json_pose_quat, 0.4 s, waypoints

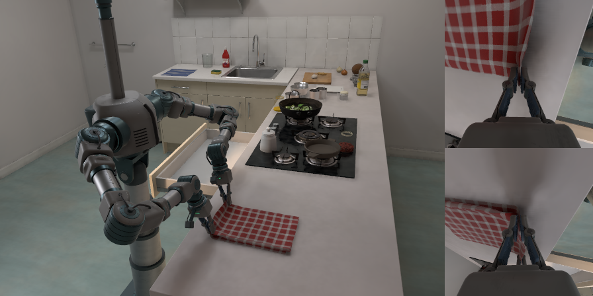R 371 -91 942, 25 21 -95, -97 1 -25, 4. L 370 102 942, 25 -21 -94, -97 -2 -25, 5. Base. Camera 823 -1125 1792, -32 85 -42, 94 34 -4
{"right": {"position": [0.371, -0.091, 0.942], "rotation": [0.162, -0.705, 0.691, -0.016], "gripper": 0.004}, "left": {"position": [0.370, 0.102, 0.942], "rotation": [0.015, -0.693, 0.701, -0.166], "gripper": 0.005}, "base": [0.000, 0.000, 0.000]}

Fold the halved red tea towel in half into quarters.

{"right": {"position": [0.365, -0.091, 0.938], "rotation": [0.159, -0.705, 0.691, -0.014], "gripper": 0.005}, "left": {"position": [0.364, 0.101, 0.939], "rotation": [0.012, -0.694, 0.701, -0.164], "gripper": 0.006}}
